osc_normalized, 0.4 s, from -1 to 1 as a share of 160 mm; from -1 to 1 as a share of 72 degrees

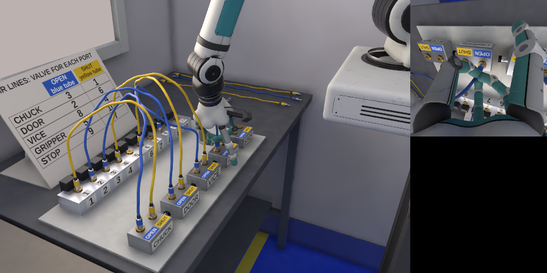R 457 87 940, 2 -30 -95, 81 56 -16, 0, tips 0 -8 132, 89 -29 145, 4 2 128, -6 8 131, -89 -29 145. Base. Camera 54 900 1442, 42 -77 -47, -88 -47 -1

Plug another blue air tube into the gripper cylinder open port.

[0.014, 0.001, 0.070, 0.000, 0.000, 0.000, 1.00, 0.000, 0.000, 0.000, 0.000, 0.000, 0.000, 0.000, 0.000, 0.000, 0.000, 0.000, 0.000, 0.000, 0.000, 0.000, 0.000, 0.000, 0.000]
